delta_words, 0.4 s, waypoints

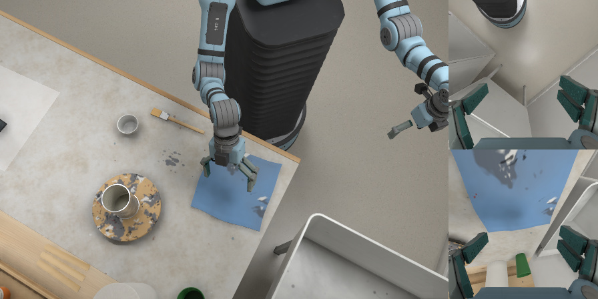R 12 993 267, 5 88 -48, 92 -22 -31, 120. L 543 995 419, 0 100 0, 96 0 28, 120. Camera 1998, 0 94 34, 100 0 0

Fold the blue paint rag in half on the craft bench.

R right 117 up 16 away 17 tipaway 5 cw 1 tipleft 1 open 1 L right 0 tipaway 0
